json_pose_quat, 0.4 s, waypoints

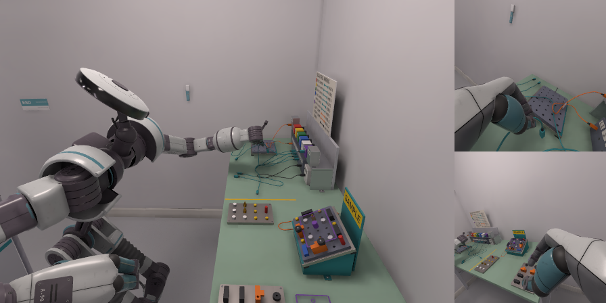R 397 -534 407, -6 70 -71, 97 21 13, 13, tips 22 34 153, 23 81 155, 8 54 93. L 614 781 131, 49 55 -68, 78 -63 5, 0, tips 22 -51 154, 26 -66 155, 9 -56 78. Base. Camera 653 -847 786, -15 91 -40, 99 14 -4
{"right": {"position": [0.397, -0.534, 0.407], "rotation": [0.255, -0.561, -0.734, -0.284], "gripper": 0.013, "thumb": [0.022, 0.034, 0.153], "index": [0.023, 0.081, 0.155], "middle": [0.008, 0.054, 0.093]}, "left": {"position": [0.614, 0.781, 0.131], "rotation": [0.151, -0.824, -0.403, -0.369], "gripper": 0.000, "thumb": [0.022, -0.051, 0.154], "index": [0.026, -0.066, 0.155], "middle": [0.009, -0.056, 0.078]}, "base": [0.000, 0.000, 0.000]}

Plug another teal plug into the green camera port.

{"left": {"position": [0.561, 0.751, 0.064], "rotation": [0.151, -0.824, -0.404, -0.367], "thumb": [0.023, -0.066, 0.148], "index": [0.028, -0.051, 0.150], "middle": [0.009, -0.055, 0.079]}}
